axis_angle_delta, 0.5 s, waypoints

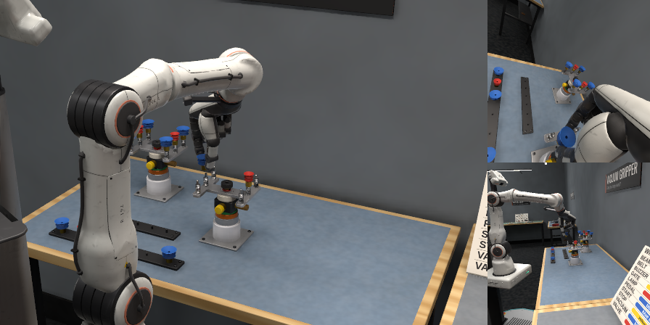R 480 264 243, -1 1 -100, 27 96 1, 14, tips 21 42 176, 22 91 178, 9 64 89, -15 61 80, -31 59 72. Camera -455 -955 917, 60 69 -41, 76 -65 1

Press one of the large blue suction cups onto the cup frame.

position: 11.2 -3.1 -0.6; rotation: 0.14 -0.14 0.98 2.9; gripper: 0.0; thumb: 0.1 1.1 -0.3; index: 0.1 -1.2 -0.3; middle: 0.0 0.0 0.0; ring: 0.0 0.0 0.0; little: 0.0 0.0 0.0
